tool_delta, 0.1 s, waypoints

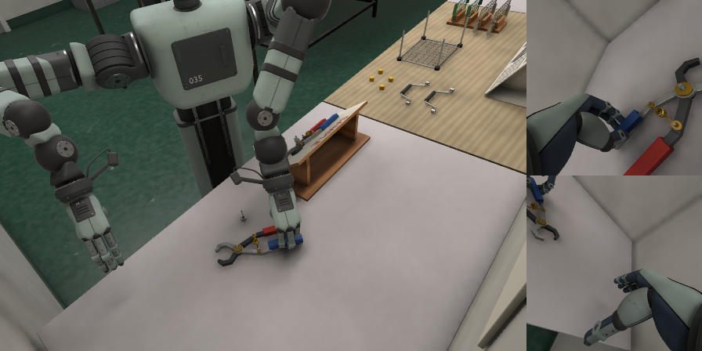R -362 563 421, -1 100 0, 49 0 -87, 81, tips 13 -10 103, 18 89 104, 3 89 105, -11 90 102. L -22 644 463, 2 100 -6, -23 6 97, 10, tips 11 -25 104, 20 -47 105, 4 -48 105, -8 -37 47. Base. Camera 675, -7 69 72, 99 11 0

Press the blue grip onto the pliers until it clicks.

R500500500 L502501499497506513490t502471487i497514493m501511496r500501500 B500500500
